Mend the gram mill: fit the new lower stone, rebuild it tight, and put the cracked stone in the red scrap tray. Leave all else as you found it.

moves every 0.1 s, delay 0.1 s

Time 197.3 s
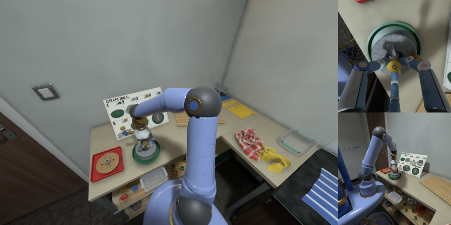C540 R461645350500600500543500590025t500479646i517510645m482511645e522544310

R501500498499548500500e501501501
R501500498499545500500e500500500
R500499498500534500500e501500500
R500499498500521500500
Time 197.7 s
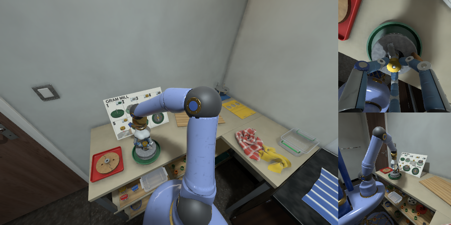C540 R461645352500600500591500543025t500478646i517509645m482510645e522544310

R500499499500510500500e502501502
Ri483493492m513487492
hold
hold
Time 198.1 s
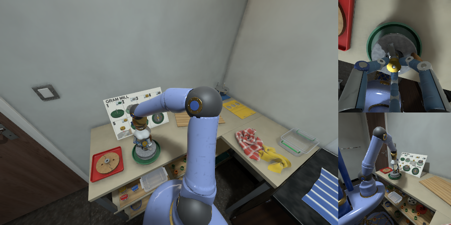C540 R462645352500600500596500529025t500478646i517510646m482510645e523544310

Rt500507497i492496496m507493496
Rt500499500i500499500m501500500
Ri501500500m499500500
Rt500498500i501500500m499501500
R500500499t500498500i501501500m498501500
Rt500497500i502501499m498501500
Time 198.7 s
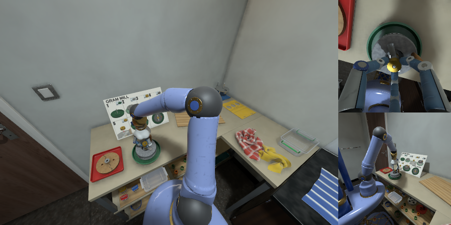C540 R462645352500600500596500530029t500476646i519511646m480511646e523544310

Rt500496500i506503499m496502500
Ri507504500m496502500
Rt500497501i507505501
Ri506504501m498501501
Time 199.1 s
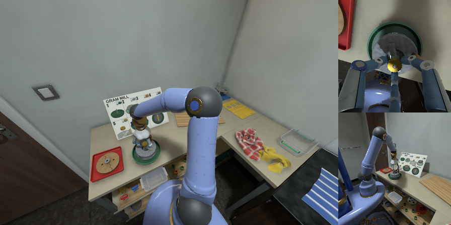C540 R462645352500600500595500530038t500472646i523512645m477513646e523544310

R501497500500497500500i504504501
R501492500500490500500
R500489500500485500500m499500500
R500488500500483500500i498499500
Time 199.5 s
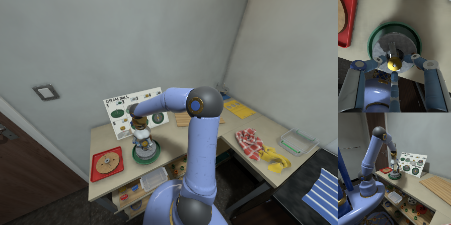C540 R462643351500600500593500536045t500470647i529517647m475514647e523544310

R500491500499474500500i497498500
R500496500499460500500
R500499500500451500500
R500500500500448500500i499499500
